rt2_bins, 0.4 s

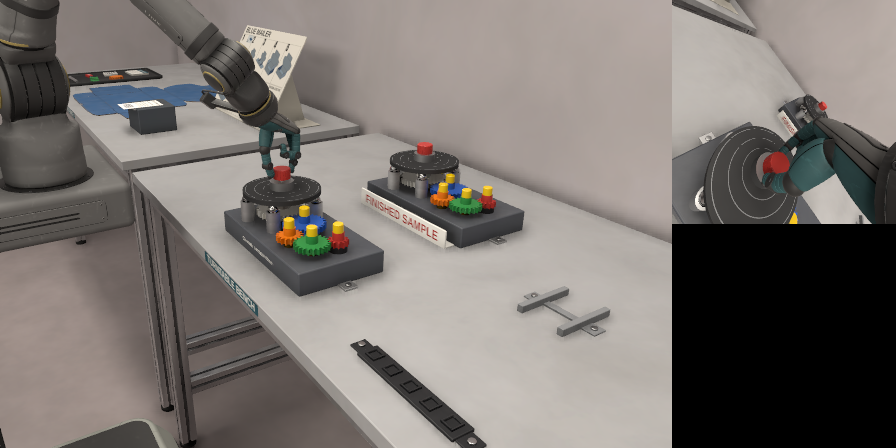R 411 -194 129, 0 0 -100, 98 21 0, 19, tips 14 17 104, 12 59 105, 5 38 58. Base. Camera -37 -1094 457, 48 78 -40, 85 -53 0

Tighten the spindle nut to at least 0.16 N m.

0 128 128 128 128 128 128 214 113 133 128 142 122 128 128 128 128 128 128 128
